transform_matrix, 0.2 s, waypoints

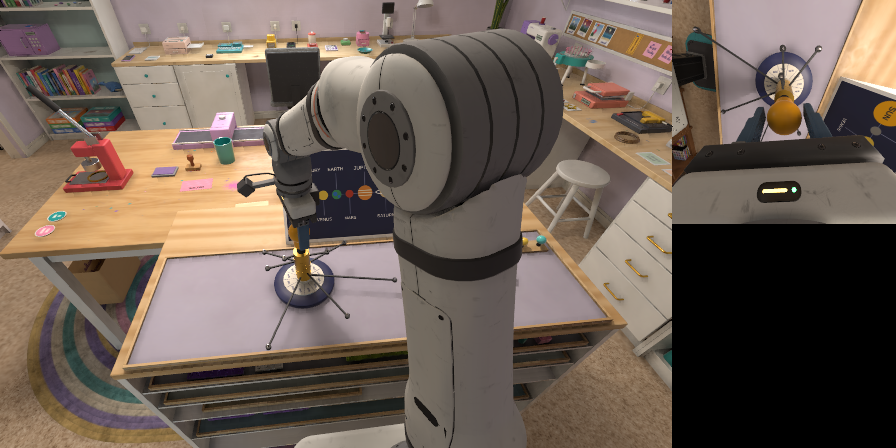R 504 163 180, 0 0 -100, 96 29 0, 55. Base. Camera 7 141 658, 73 -8 -67, -11 -99 0
matrix: -0.286 0.958 0.003 0.504 0.958 0.286 -0.003 0.163 -0.004 0.002 -1.000 0.180; gripper: 0.055
base: 0.000 0.000 0.000

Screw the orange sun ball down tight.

matrix: -0.921 0.389 0.005 0.504 0.389 0.921 0.001 0.163 -0.004 0.003 -1.000 0.180
base: 0.000 0.000 -0.001
